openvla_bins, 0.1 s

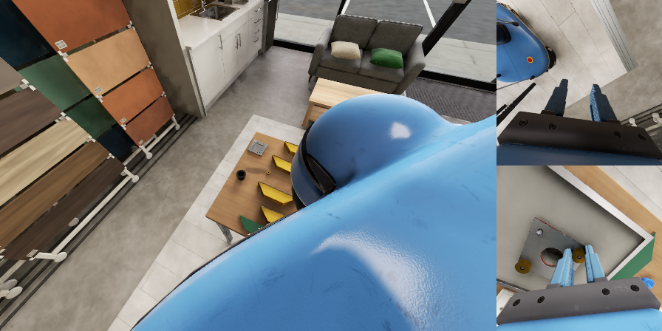R 599 50 887, 0 55 84, 95 -25 16, 23. L -440 763 487, 0 55 84, -95 27 -18, 40. Base. Camera 854, 0 -54 -84

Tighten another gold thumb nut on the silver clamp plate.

128 128 128 128 129 131 0 128 128 128 128 128 128 109 128 128 128
